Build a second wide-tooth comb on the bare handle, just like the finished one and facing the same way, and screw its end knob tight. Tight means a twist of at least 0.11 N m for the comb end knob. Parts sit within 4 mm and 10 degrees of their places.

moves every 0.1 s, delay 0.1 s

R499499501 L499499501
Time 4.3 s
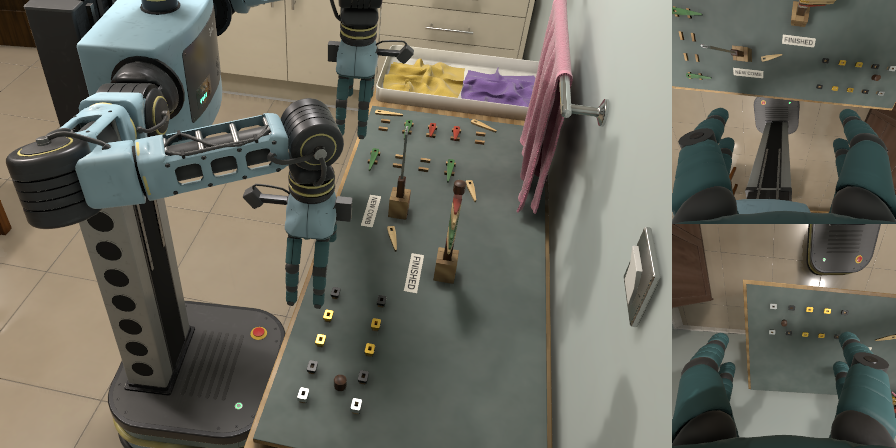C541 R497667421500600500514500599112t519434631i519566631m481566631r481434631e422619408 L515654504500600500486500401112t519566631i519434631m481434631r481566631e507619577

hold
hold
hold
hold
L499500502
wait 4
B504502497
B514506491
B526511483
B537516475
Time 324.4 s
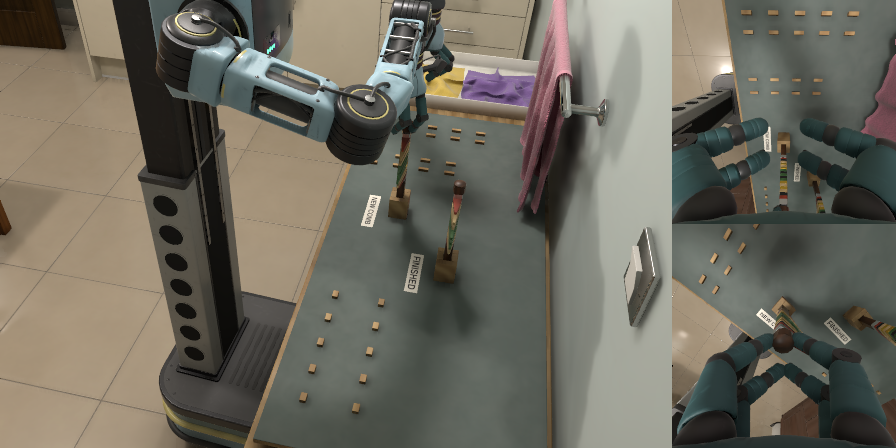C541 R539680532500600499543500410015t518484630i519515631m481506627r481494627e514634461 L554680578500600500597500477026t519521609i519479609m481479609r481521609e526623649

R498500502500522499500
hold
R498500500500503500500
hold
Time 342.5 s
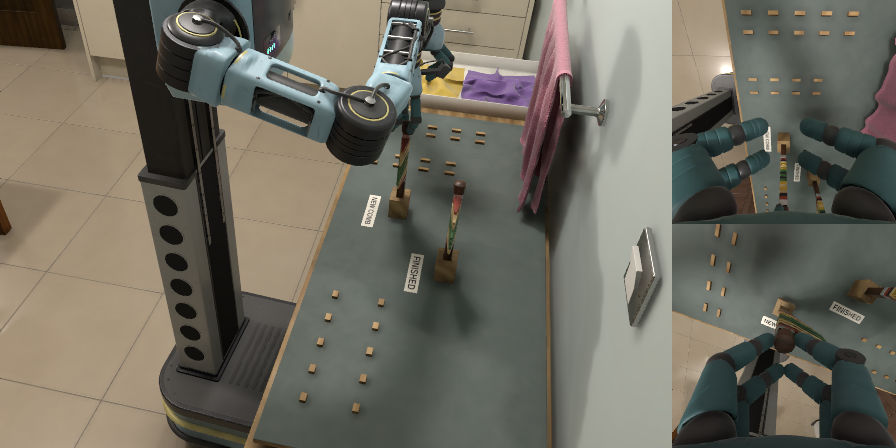C541 R539681533500600500518499402019t518483631i519518631m481507627r481493628e514635462 L554680578500600500597500477026t519521609i519479609m481479609r481521609e526623649

Rt500493500i500507500m500511502r500488502
Rt500495500i500504500m500512503r500488503
Rm500511503r500489503
R499499499500497500500m500507502r500493502
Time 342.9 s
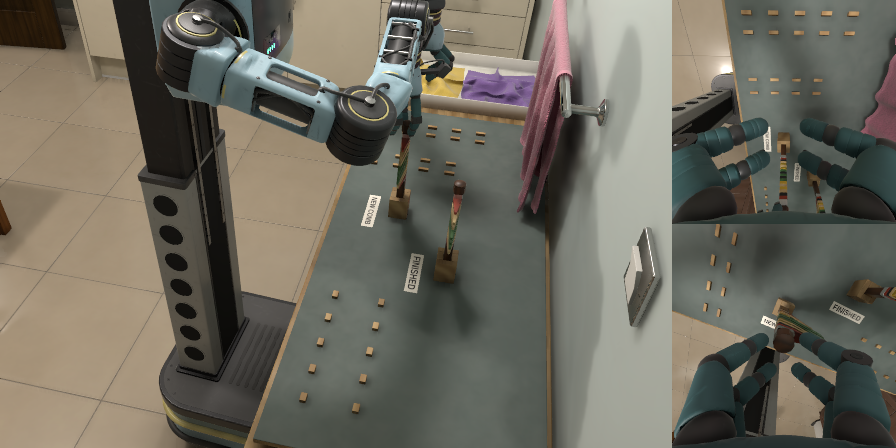C541 R539681533500600500518499402031t518476631i519524631m481518629r481482629e514635462 L554680578500600500597500477026t519521609i519479609m481479609r481521609e526623649

R499499497500486500500m500505501
R500500495500472500500
R502500493500455500500r500498500e501491494
R504500492500442500500
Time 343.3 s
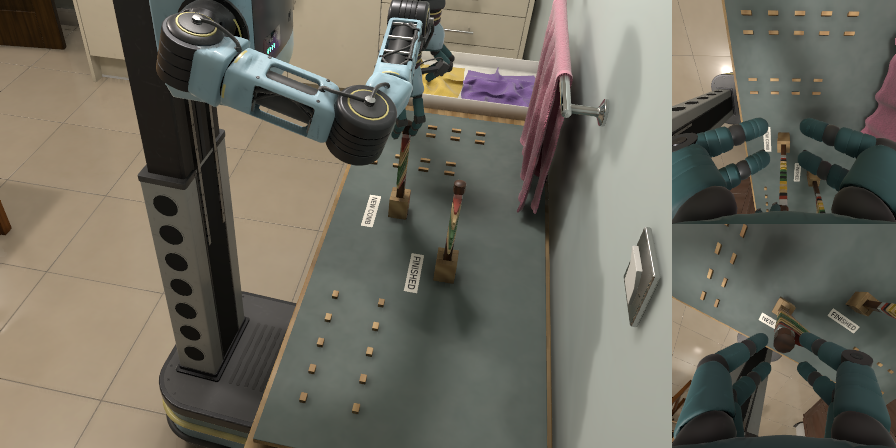C541 R539681533500600500538499407031t518476631i519524631m481523631r481477631e514634461 L554680578500600500597500477026t519521609i519479609m481479609r481521609e526623649

R506499493500434500500
R508499494500431500500
R509499496500431500500
R509499497500431500500e503489501
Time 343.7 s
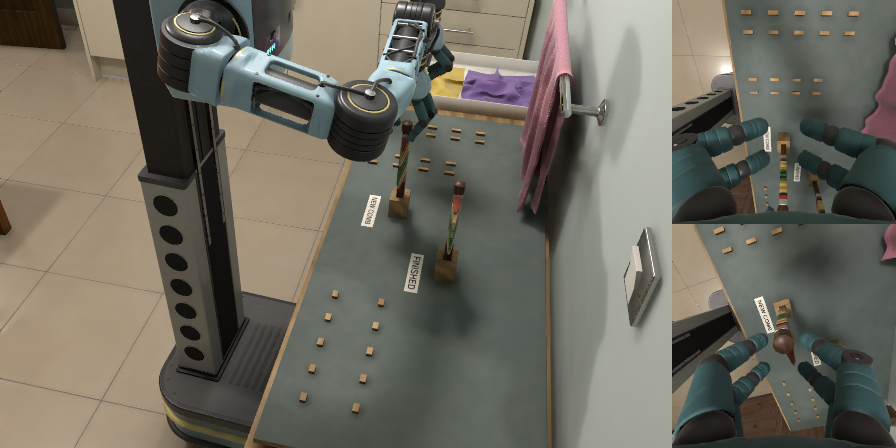C541 R542681530501600500592499460031t518476631i519524631m481524631r481476631e514631459 L554680578500600500597500477026t519521609i519479609m481479609r481521609e526623649

R509499500499431500500
R509500501499430500500
R508500504500430500500
R507500505500431500500
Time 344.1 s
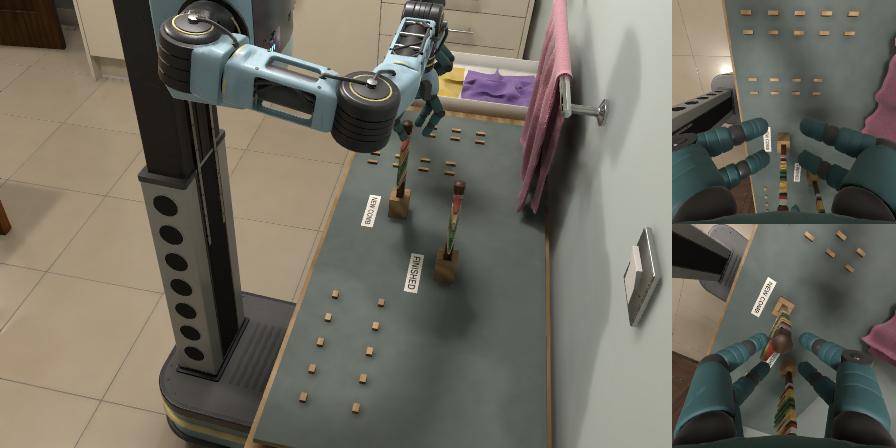C541 R545681531500600499592500540031t518476631i519524631m481524631r481476631e515628460 L554680578500600500597500477026t519521609i519479609m481479609r481521609e526623649

R505499507500431500500e503491508
R504499508500431500500
R502499510500430500500
R499500510500430500500
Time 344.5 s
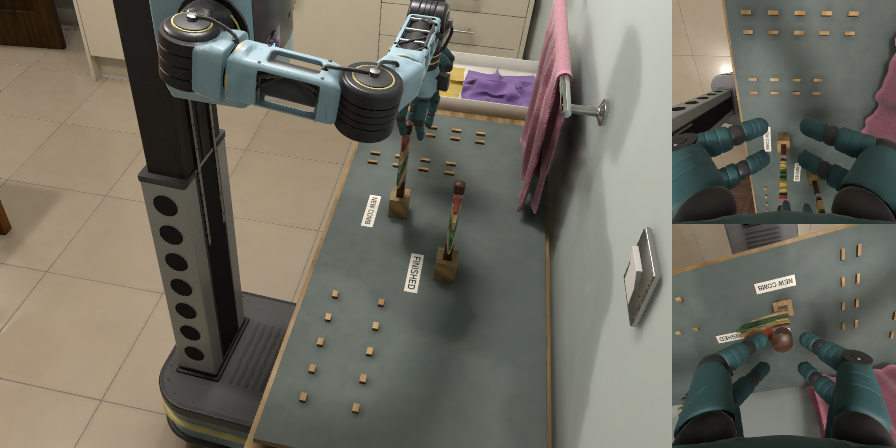C541 R548681533500600500533500594031t518476631i519524631m481524631r481476631e516625463 L554680578500600500597500477026t519521609i519479609m481479609r481521609e526623649

R498500510500431500500
R495500509500431500500e502494507
R493499508500431500500
R491499507500431500500
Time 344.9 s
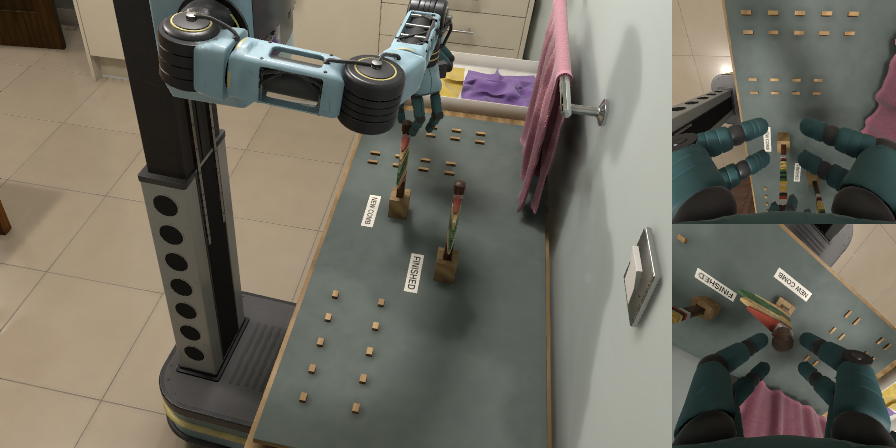C541 R547681537500600500453500588031t518476631i519524631m481524631r481476631e517624466 L554680578500600500597500477026t519521609i519479609m481479609r481521609e526623649

R490499505500431500500
R490499503500431500500
R489499501500430500500e500495498
R488499499500432500500
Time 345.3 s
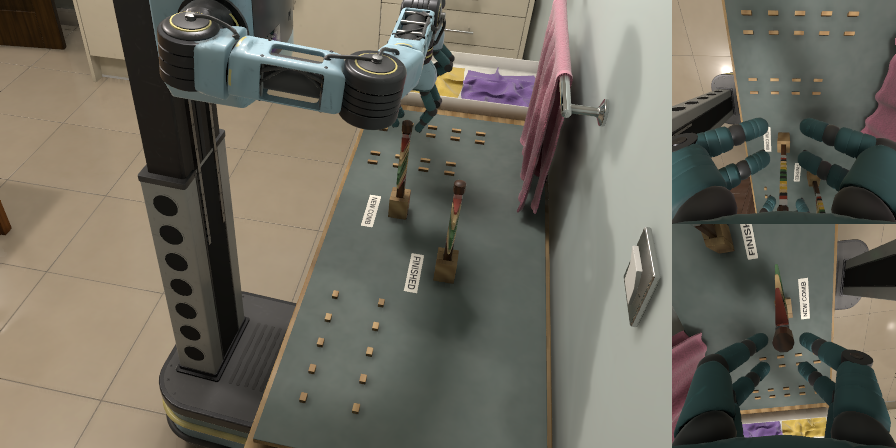C541 R544681539500600500403500526031t518476631i519524631m481524631r481476631e518623467 L554680578500600500597500477026t519521609i519479609m481479609r481521609e526623649

R489499498500440500500
R491500497500451500500t500505500i500495500m500495500r500505500
R494500497500469500500t500511500i500489500m500489500r500511500
Rt500511500i500489500m500489500r500511500
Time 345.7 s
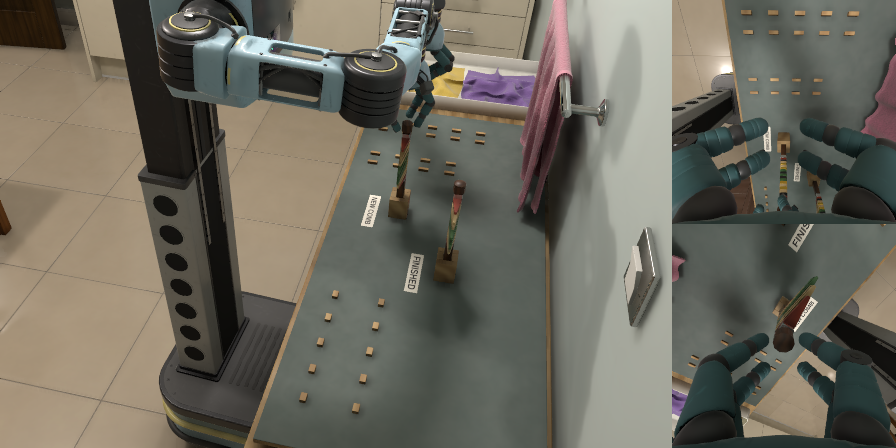C541 R541681538500600500409500459027t518479631i519522631m481522631r481478631e518622466 L554680578500600500597500477026t519521609i519479609m481479609r481521609e526623649

R498499499500495500500t500502499i500496499m500497499r500504499
Rt500504498i500492497m500493497r500507497
Rt500509496i500484493m500488494r500513494
Rt500511495i500483492m500485493r500515493
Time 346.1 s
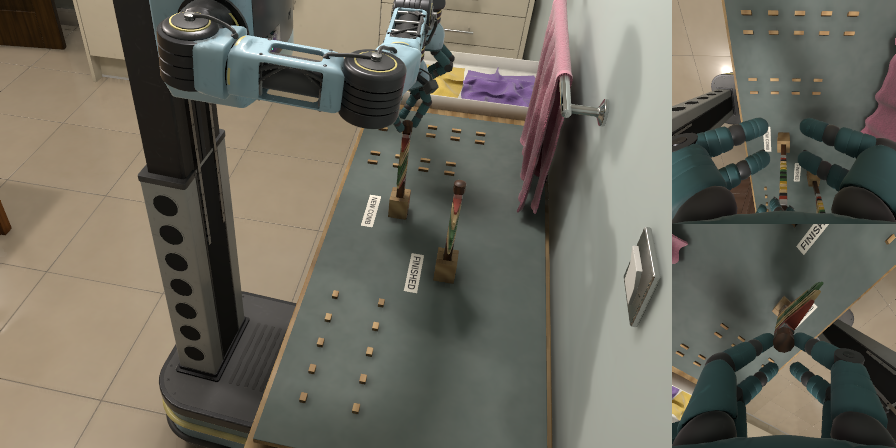C541 R541681538500600500413500451016t518483630i519516631m481513629r481487629e518621465 L554680578500600500597500477026t519521609i519479609m481479609r481521609e526623649

Rt500513495i500482492m500488495r500512495
hold
hold
R500499500500511500500
R502499500500522500500
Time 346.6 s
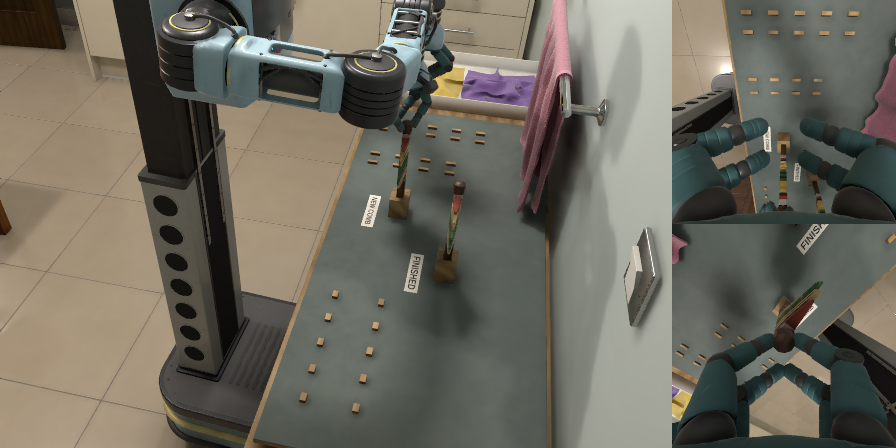C541 R541681538500600500413500452015t518485630i519516630m481506627r481494627e518622465 L554680578500600500597500477026t519521609i519479609m481479609r481521609e526623649

R503500501500535500500
R505500501500544499500e501500504
R506500501500550499500
R506500500500552499500
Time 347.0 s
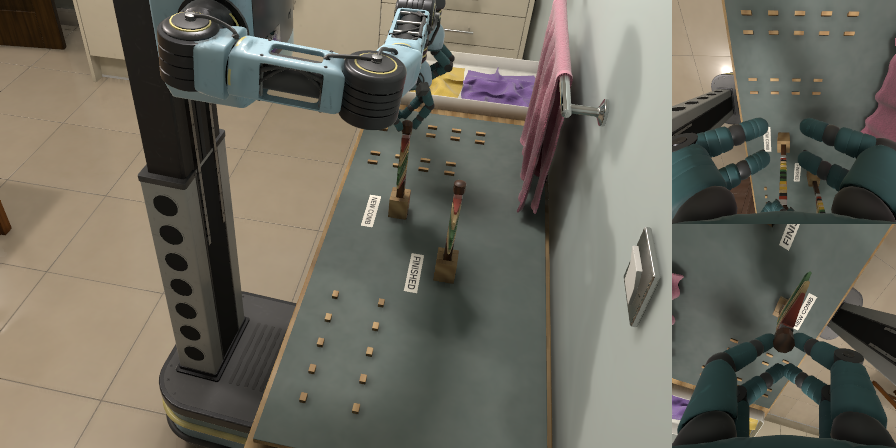C541 R542681539500600500401500484014t518485630i519516630m481506627r481494627e518622466 L554680578500600500597500477026t519521609i519479609m481479609r481521609e526623649

R506499498501552500500
R506499496501552500500
R506499495500552500500e500501500
R506499495500552500500
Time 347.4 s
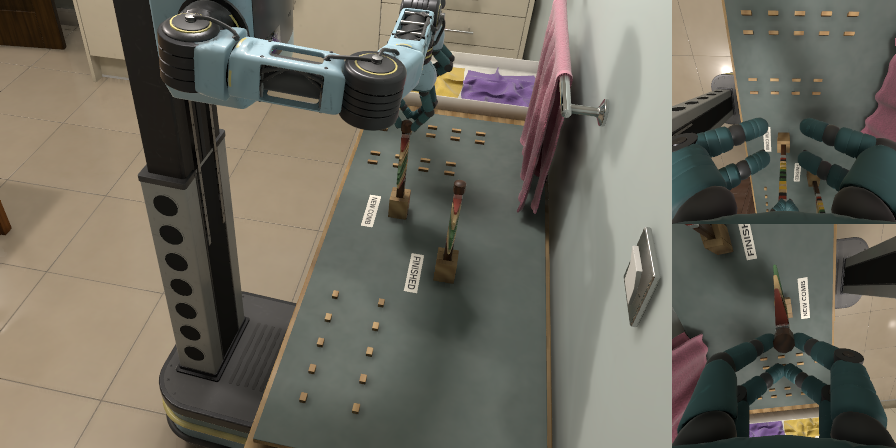C541 R545681539500600500410500544014t518485630i519516630m481506627r481494627e518623467 L554680578500600500597500477026t519521609i519479609m481479609r481521609e526623649

R504499494500552499500
R503499493500552499500
R502499493500552499500
R501499493500552500500
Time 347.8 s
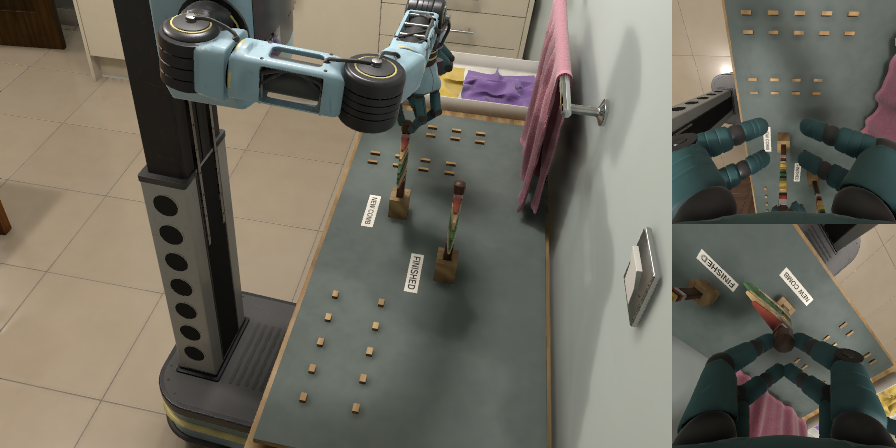C541 R547681537501600500453500588014t518485630i519516630m481506627r481494627e518624466 L554680578500600500597500477026t519521609i519479609m481479609r481521609e526623649

R500499492500552500500e499501496
R499499492501552500500
R498499491501552500500
R497499492501552500500
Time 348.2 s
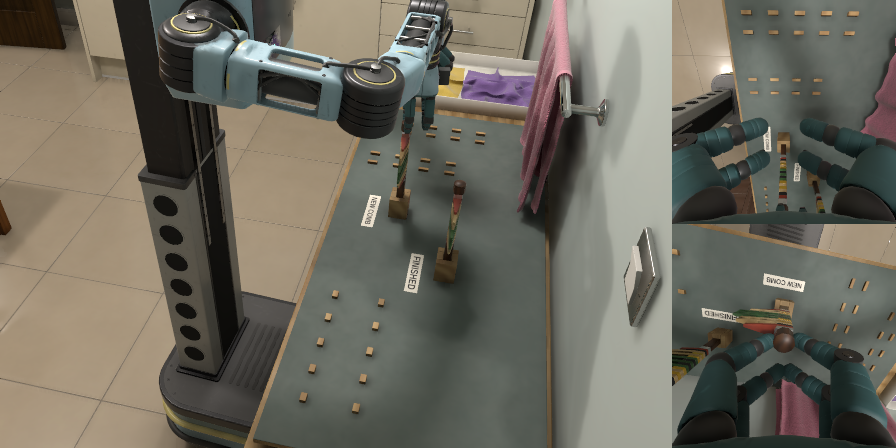C541 R548681534501600500513500599015t518485630i519516630m481506627r481494627e517625464 L554680578500600500597500477026t519521609i519479609m481479609r481521609e526623649

R496499492500552500500
R494499492500552500500
R492499493500552500500e498503494
R492499494500552500500
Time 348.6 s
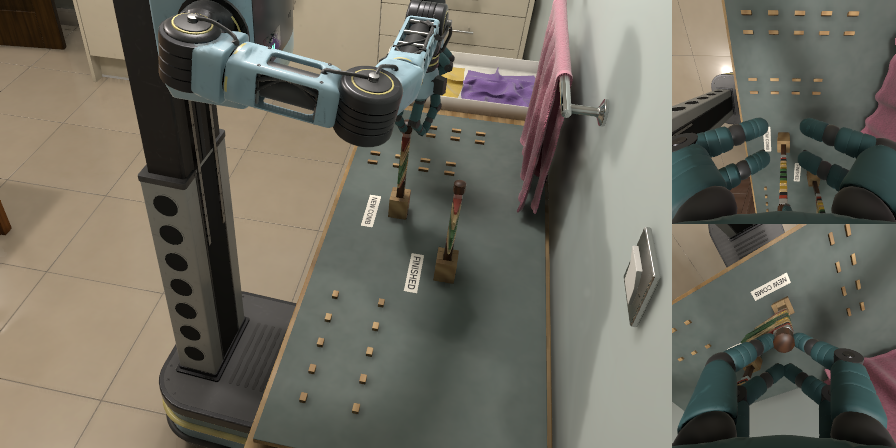C541 R547681532501600500568500573014t518485630i519516630m481506627r481494627e516627461 L554680578500600500597500477026t519521609i519479609m481479609r481521609e526623649

R492499496500553500500
R491499497500553500500
R491499498500552500500
R491499499500552500500e498505498
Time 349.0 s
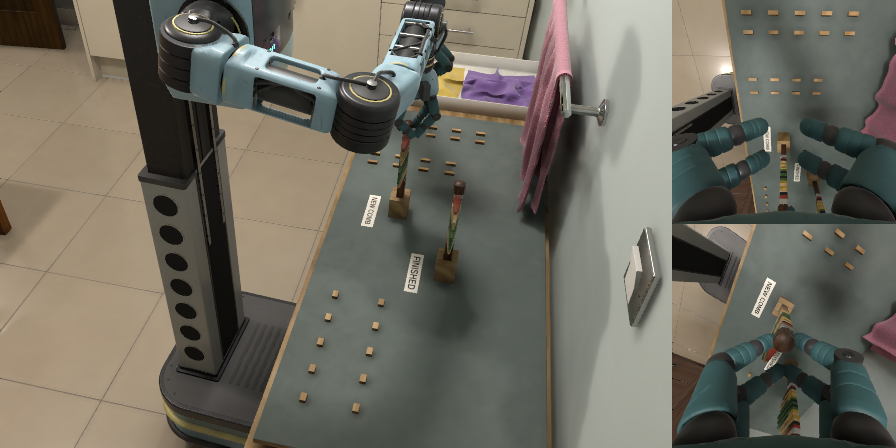C541 R544681530500600499598500520015t518485630i519516630m481506627r481494627e515628460 L554680578500600500597500477026t519521609i519479609m481479609r481521609e526623649

R491499501501552500500
R491500501501552499500
R491499502500552500500
R492499503500552500500
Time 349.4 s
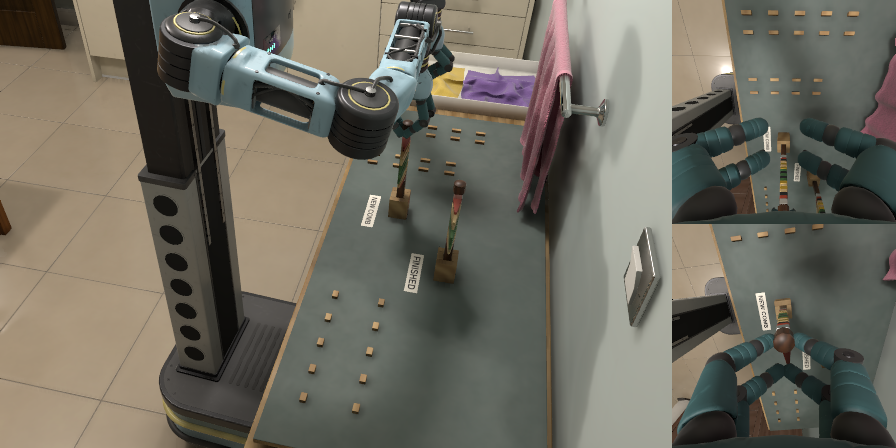C541 R542681530500600500591500459014t518485630i519516630m481506627r481494627e514631459 L554680578500600500597500477026t519521609i519479609m481479609r481521609e526623649

R492499505500552500500e500506505
R493499505500551499500
R494499505500546499500
R496499505500537500500
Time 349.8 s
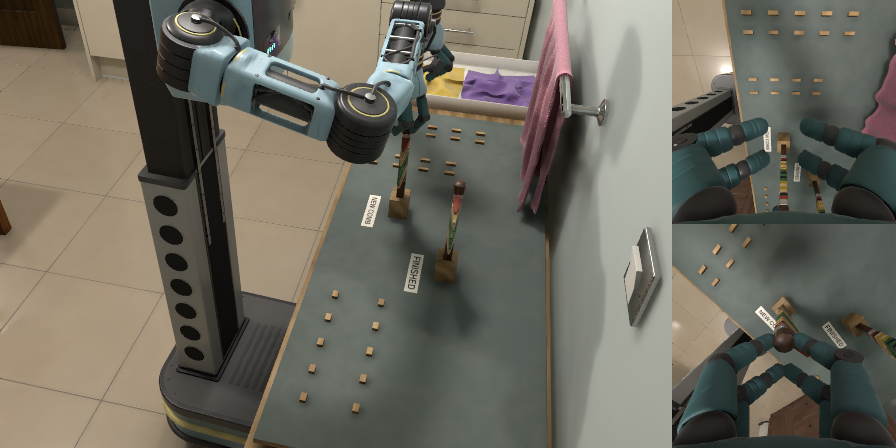C541 R539681532500600499551499414014t518485630i519516630m481506627r481494627e514633460 L554680578500600500597500477026t519521609i519479609m481479609r481521609e526623649

R497499503501524500500
hold
hold
R499499499
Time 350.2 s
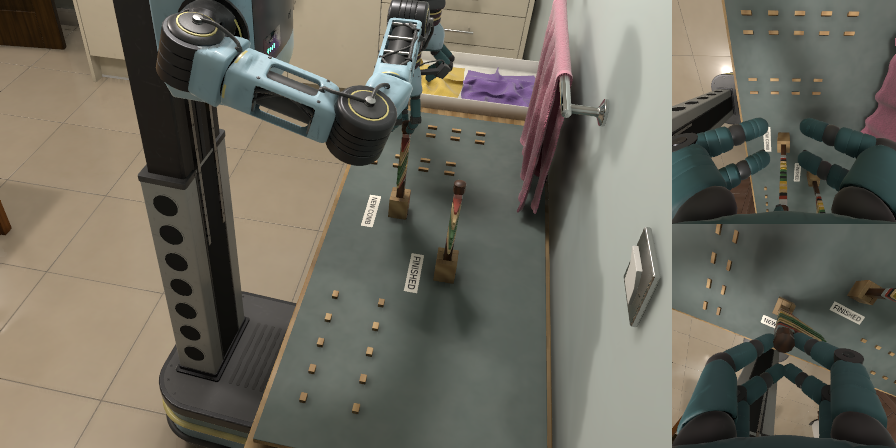C541 R539681533500600500519500402014t518485630i519516630m481506627r481494627e514635462 L554680578500600500597500477026t519521609i519479609m481479609r481521609e526623649

Rt501511496i500481492
hold
Rt500506498i500490496m500496498r500504498
Rt499500500i500501500m500499500r500499500
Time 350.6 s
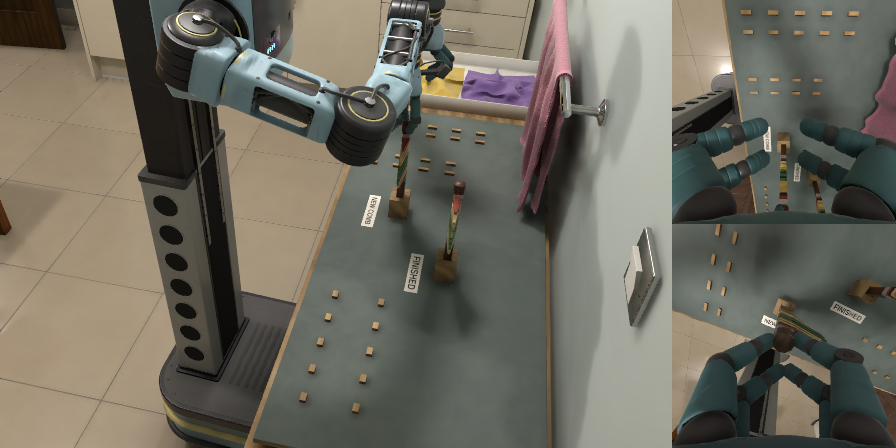C541 R539681533500600500519500402015t519485630i519515630m481506627r481494627e514635462 L554680578500600500597500477026t519521609i519479609m481479609r481521609e526623649

Rt499498500i500502500m500502500r500498500
Rt500496500i500504500m500504500r500496500
Rt500493500i500506500m500511501r500490501
Rt501493501i500507501m500513503r500488503
Rt500496500i500504500m500512503r500489503
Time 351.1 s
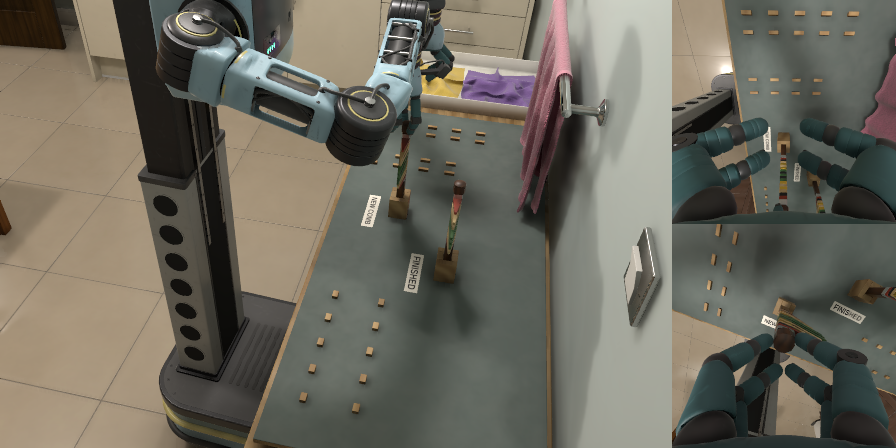C541 R539681533500600500519500402023t518480630i519520631m481510627r481489627e514635462 L554680578500600500597500477026t519521609i519479609m481479609r481521609e526623649

Rt500499500i500502500m500508502r500492502
R499500498500493500500m500505501r500495501
R500500496500479500500m500503501
R501500494499462500500m500502501r500498501e501491495
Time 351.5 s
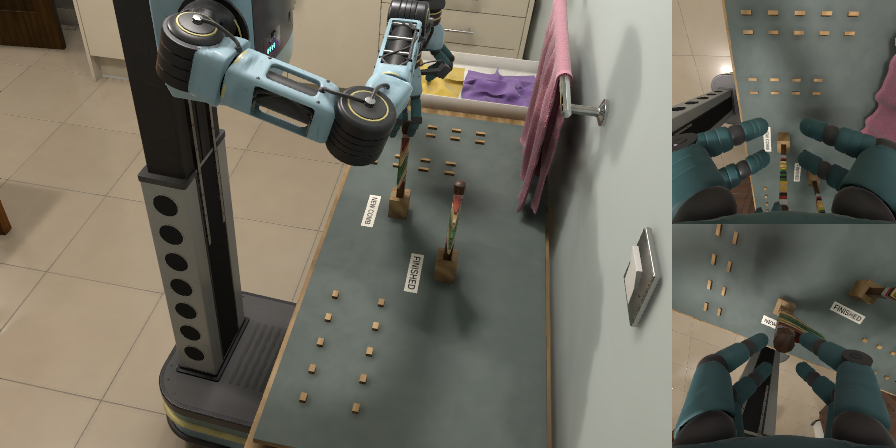C541 R539681533500600500520500402031t518476631i519524631m481522630r481478630e514635461 L554680578500600500597500477026t519521609i519479609m481479609r481521609e526623649

R503500492499447500500
R505500492500438500500
R507499493500433500500
R508499495500431500500
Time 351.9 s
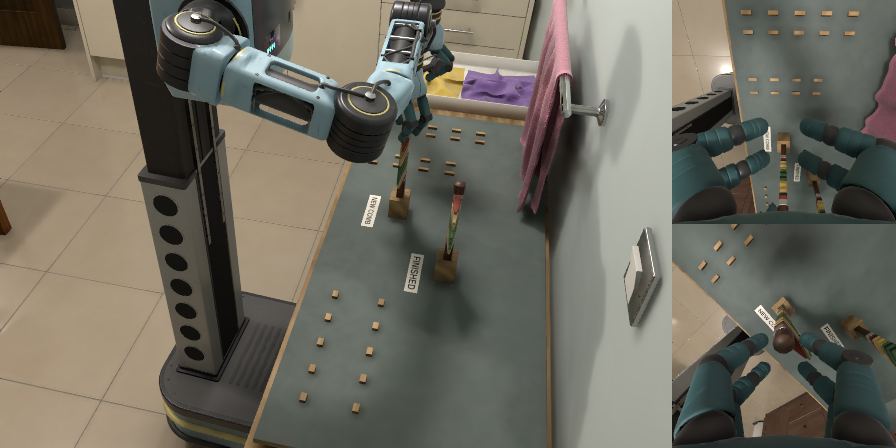C541 R540681531500600499568499427031t518476631i519524631m481524631r481476631e514632460 L554680578500600500597500477026t519521609i519479609m481479609r481521609e526623649

R509499497500431500500
R509500500500431500500e503489502
R509500501500431500500
R509500503500430500500
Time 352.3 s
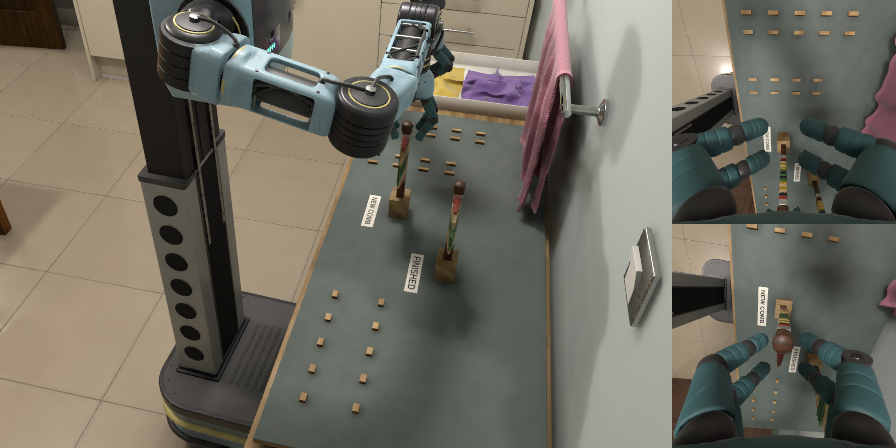C541 R543681530500600499600500499031t518476631i519524631m481524631r481476631e515629459 L554680578500600500597500477026t519521609i519479609m481479609r481521609e526623649

R508499505500430500500
R506499507500430500500
R504499508500431500500
R502499509500431500500e504492510
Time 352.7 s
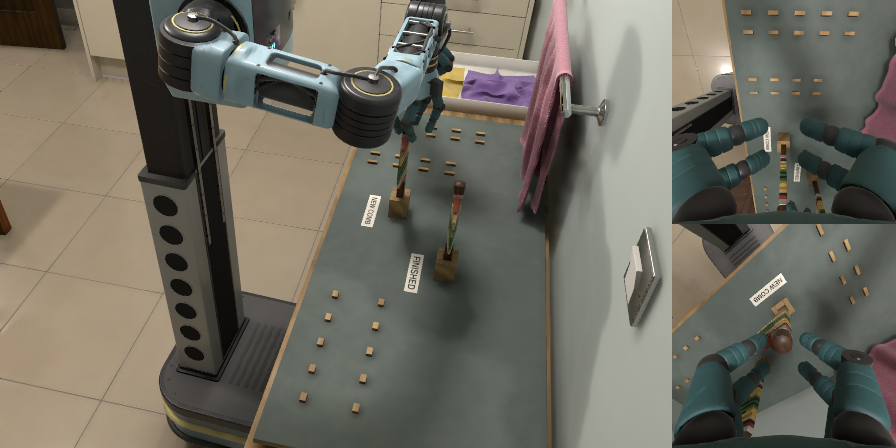C541 R547681532500600500568500573031t518476631i519524631m481524631r481476631e516627462 L554680578500600500597500477026t519521609i519479609m481479609r481521609e526623649

R500499509500431500500
R499499509500431500500
R497499509500431500500
R494499509500431500500e502494507
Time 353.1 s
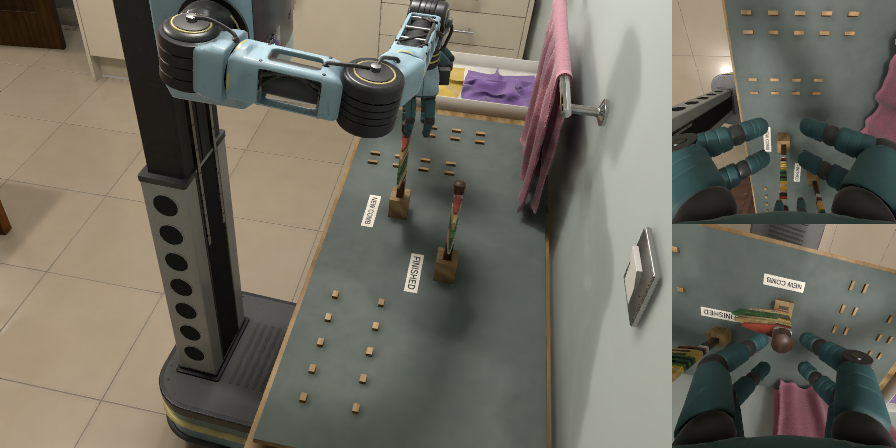C541 R548681535500600500493500600031t518476631i519524631m481524631r481476631e517624465 L554680578500600500597500477026t519521609i519479609m481479609r481521609e526623649

R492499508500430500500
R490498506500430499500
R490498504500431500500
R489499502500431500500
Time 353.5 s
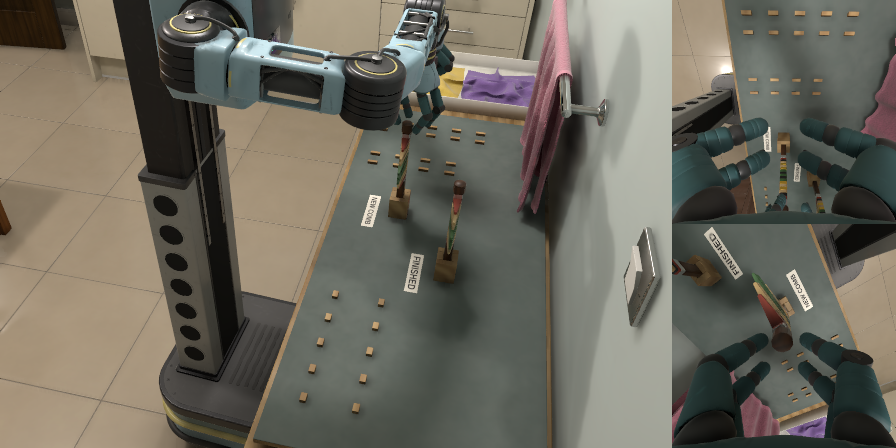C541 R546681538500600500422500562031t518476631i519524631m481524631r481476631e518623467 L554680578500600500597500477026t519521609i519479609m481479609r481521609e526624649

R489500500500431500500e500495499
R489500498500436500500
R490500497500444500500
R492500497500460500500t500511500i500489500m500488500r500512500
